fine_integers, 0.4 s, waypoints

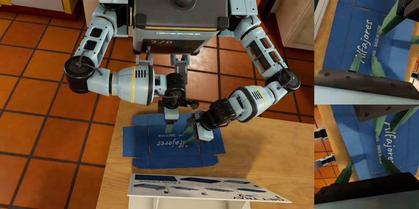R 441 -41 40, 3 0 -100, 100 0 3, 81. L 507 33 17, 1 -43 -90, -100 -1 -1, 30. Base. Camera 982 -192 942, -56 11 -82, 6 99 9
44135,-4136,4040,22081,22065,275,8079,50729,3334,1667,19836,-19750,4561,3010,0,0,0

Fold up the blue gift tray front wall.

45538,-4243,4906,22083,21967,386,8000,50601,3335,370,19844,-19822,4375,3015,-8,9,-1
